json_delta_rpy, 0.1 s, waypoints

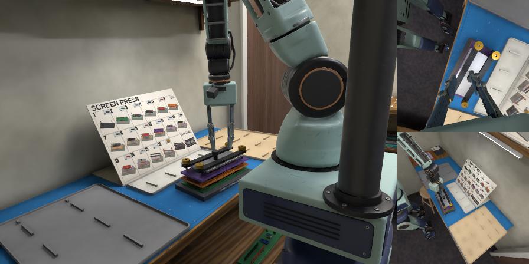R 342 -147 148, 1 0 -100, 82 57 0, 37. Base. Camera -140 562 430, 60 -75 -28, -79 -62 -5

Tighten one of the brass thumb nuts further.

{"arm": {"position": {"x": 5.1, "y": 42.1, "z": 0.0}, "rotation": {"roll": 0.0, "pitch": 0.1, "yaw": 41.7}}, "base": {"forward": 0.0, "left": 0.2, "turn_left": 0.0}}
